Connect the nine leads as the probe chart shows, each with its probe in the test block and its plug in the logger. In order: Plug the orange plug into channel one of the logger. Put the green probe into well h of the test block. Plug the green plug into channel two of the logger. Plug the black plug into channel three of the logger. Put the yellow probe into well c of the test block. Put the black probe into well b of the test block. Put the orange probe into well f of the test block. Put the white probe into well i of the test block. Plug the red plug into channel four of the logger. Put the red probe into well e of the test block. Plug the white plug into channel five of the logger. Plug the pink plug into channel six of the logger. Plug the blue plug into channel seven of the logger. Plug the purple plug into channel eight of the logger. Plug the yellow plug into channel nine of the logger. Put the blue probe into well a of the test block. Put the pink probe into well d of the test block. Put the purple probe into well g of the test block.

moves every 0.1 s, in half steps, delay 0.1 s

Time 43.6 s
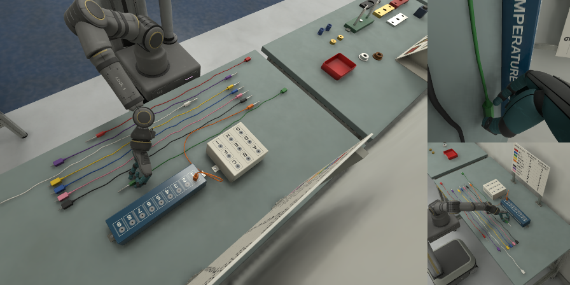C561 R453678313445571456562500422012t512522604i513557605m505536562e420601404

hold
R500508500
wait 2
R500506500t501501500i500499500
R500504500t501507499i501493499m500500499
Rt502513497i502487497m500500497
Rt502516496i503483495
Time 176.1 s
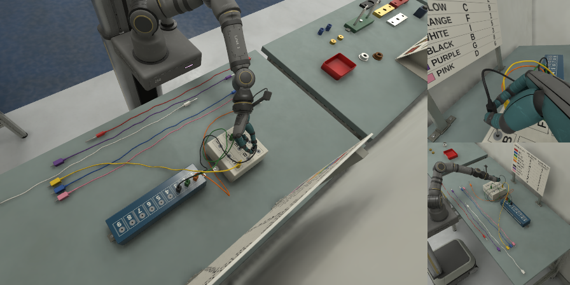C561 R546647333557559442430498429003t513528604i513550605m505538553e509592446

R501502499
R501504499
R500506500
R499508499e507512504
hold
R499504499
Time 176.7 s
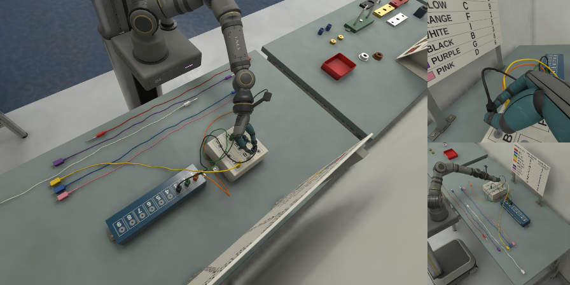C561 R547649333557559442430498429003t513528604i513550605m505538553e510594447

hold
hold
hold
R497504500t500508498i501493498
R496510498i501492498
R496520498t500509498
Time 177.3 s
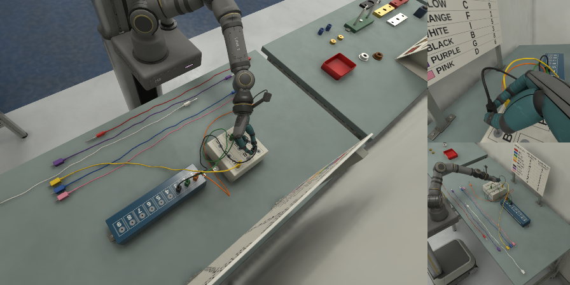C561 R547649333557559442430498429003t513529604i513550605m505538553e510595447

R494526497m500500499
R496530498t500509497i502491497
R496530498
R497524500t499510497i502490497
Rt499512496i501488496
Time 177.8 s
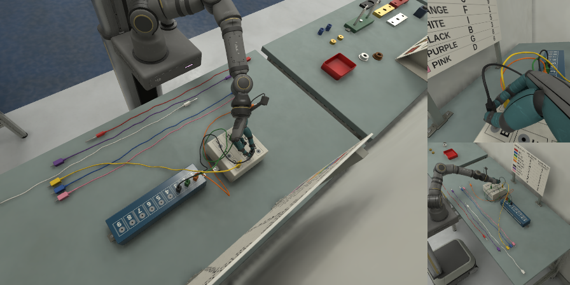C561 R546654333557559442430498429002t514529604i514550605m505538552e512599447

Rt500514495i502486494
Rt500516494i502484493
Rt500518493i503483492
Rt501520492i503481492
R500508497t501523489i501478489
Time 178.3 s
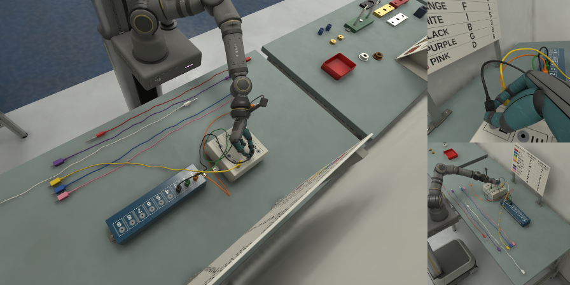C561 R546655333557559442430498429001t514529604i519548605m505538552e512599447

R502514496t501524489i499477488
R502524496
R502532496e508530500
R502530496i504476488
R500526497
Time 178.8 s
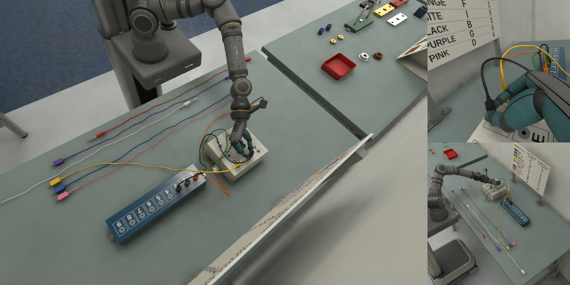C561 R546658333557559442430498429001t514530604i514549605m505538552e513603447

R501520499
hold
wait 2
R501506499
R501500499t501518493i503481492
Rt500506498i501493498
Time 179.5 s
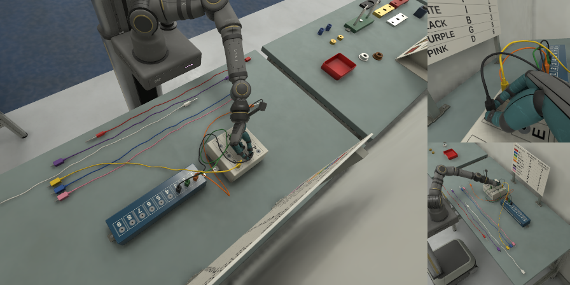C561 R546660333557559443430498429001t514530604i514549605m505538552e513603447

Rt500499500i501500500
Rt501499500i501501500
Rt501498500i500501500
Rt500498500i499502500
Rt500495500i500504500m500500502
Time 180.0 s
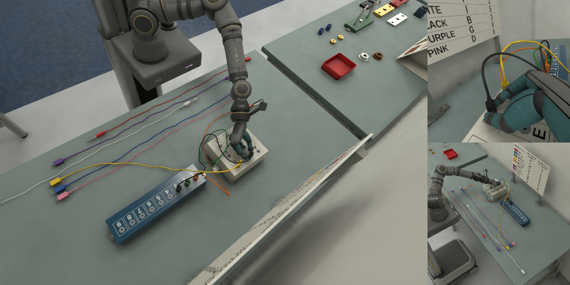C561 R547660333557559443430498429004t514528604i514552606m505538552e513603447

Ri499505499
Rt499496500i499503499m500499506
Ri499501500m500500505
R497498500m500500503
R494490503m500500502
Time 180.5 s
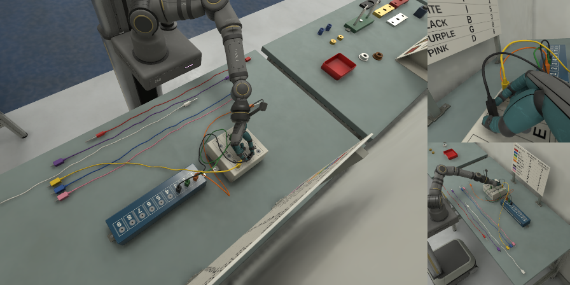C561 R547660333557559443430498429011t513523604i513556605m505537558e513603447

R491480508m500500502
R484466515
R481454521m500500502
R476444525
R476444525
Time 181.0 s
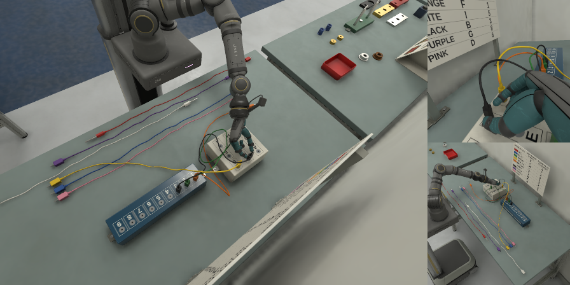C561 R544654336557559443430498429011t513522604i513556605m505537560e511597451

R478452520m500500501
R481464515m500500501
hold
R494490503m500500501
hold
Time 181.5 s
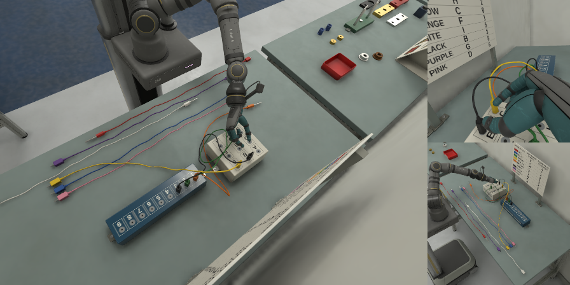C561 R541646339557559443430498429011t513522604i513556605m505537562e508592455

hold
hold
R494490511506506503500
R491478525511510506500
R483464543519518512500
R478456553523524516500
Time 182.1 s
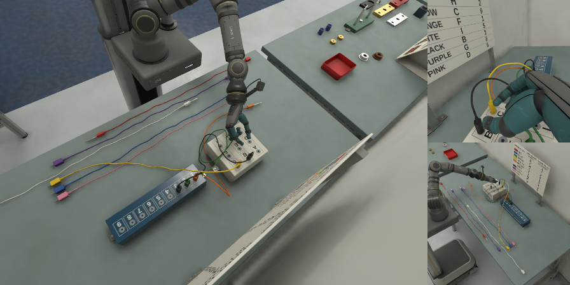C561 R540644342554562443428499431011t513522604i513556605m505537562e506586456

R478456556529530519500
R480462557530532521500
R484472556532532517500
R487484556534532513500
R490494556535532508500
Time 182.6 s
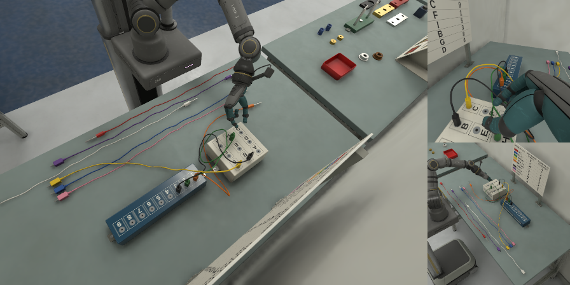C561 R535637354534578447415501447011t513522604i513556605m505537562e498577455

R491502555535534505500
R491506552537534504500
R491508549537534504500
R494510549537534504500
R495510551537534504500
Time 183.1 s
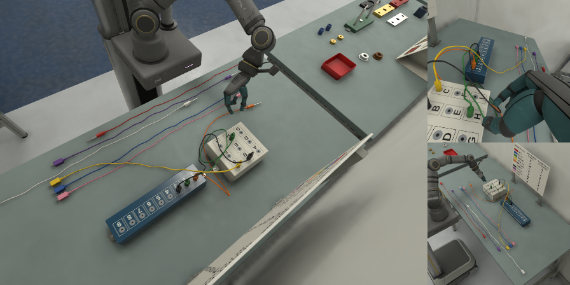C561 R533638365520590462405508470011t513522604i513556605m505537562e498577450

R498512551535534503500
R498512548535532503500
R498514545535532503500
R500514544535532503500
R498516542535534503500
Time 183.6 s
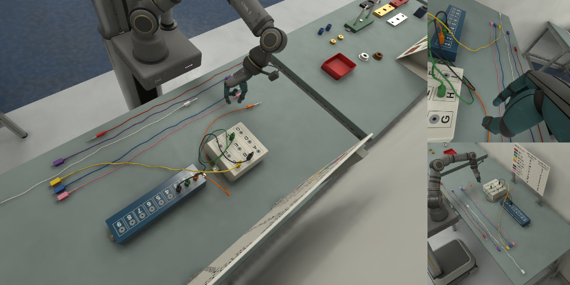C561 R533641376511597481401510494011t513522604i513556605m505537562e501580444

R500518541535534503500
R503518538537534504500
R507518534537534504500
R510518531535534503500
R512520527537534501500
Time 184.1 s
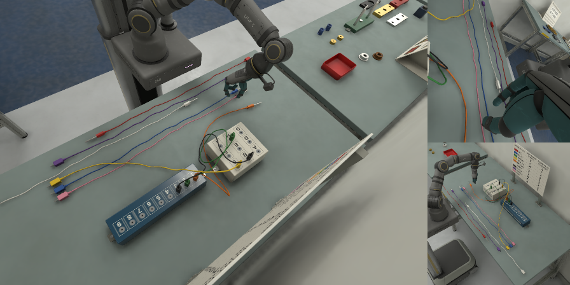C561 R533645385507600503402506520011t513522604i513556605m505537562e504585436

R515522525534534498500
R518522519530534494500
R519522518526538490500
R519524518522540485500
R519524518518542484500
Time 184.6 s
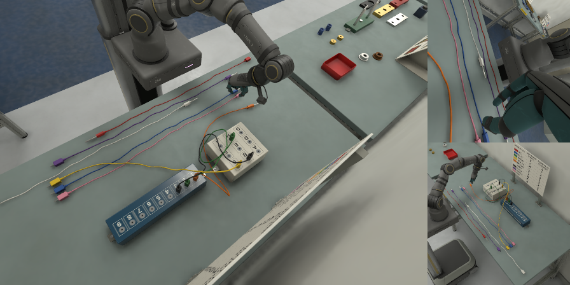C561 R537649390513597522411502545011t513522604i513556605m505537562e504591428

R519526518518542484500
R519528515518542484500
R519532515519542482500
R519534512516542482500
R519536512516542482500
